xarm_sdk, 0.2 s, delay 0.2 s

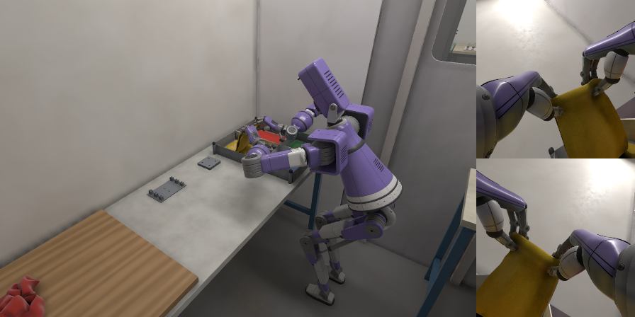R 610 -57 980, 88 23 -41, 40 10 91, 6, tips 17 35 124, 23 57 127, 4 55 126, -12 52 121. L 610 40 981, 84 -37 -41, -37 16 -91, 4, tips 17 -37 125, 21 -58 127, 4 -54 127, -13 -47 122. Base. Camera -308 1306 1760, 52 -67 -52, -80 -60 -2
right.set_servo_cartesian([610.1, -57.5, 979.9, 114.3, 0.0, 104.5])
right.set_gripper_position(50)
right.move_thumb(17.0, 35.3, 124.3)
right.move_index(22.7, 56.6, 127.1)
right.move_middle(3.6, 55.3, 126.5)
right.move_ring(-12.0, 51.9, 121.2)
left.set_servo_cartesian([609.8, 40.5, 980.5, -114.1, 0.0, -113.6])
left.set_gripper_position(36)
left.move_thumb(17.2, -37.0, 124.6)
left.move_index(21.4, -57.9, 127.4)
left.move_middle(3.7, -54.3, 126.7)
left.move_ring(-12.5, -47.4, 121.8)
base.move(0.0, 0.0, 0.0)

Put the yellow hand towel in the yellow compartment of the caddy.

right.set_servo_cartesian([605.1, -57.1, 977.2, 114.1, 0.0, 104.5])
right.set_gripper_position(0)
right.move_thumb(16.7, 53.4, 117.8)
right.move_index(20.3, 40.4, 121.0)
right.move_middle(4.2, 48.3, 123.0)
right.move_ring(-11.7, 50.9, 120.2)
left.set_servo_cartesian([604.1, 41.1, 977.6, -114.0, 0.0, -113.7])
left.set_gripper_position(3)
left.move_thumb(16.7, -55.4, 118.0)
left.move_index(19.7, -41.4, 121.7)
left.move_middle(3.9, -46.6, 122.7)
left.move_ring(-12.4, -48.1, 121.2)
base.move(0.0, 0.1, 0.0)
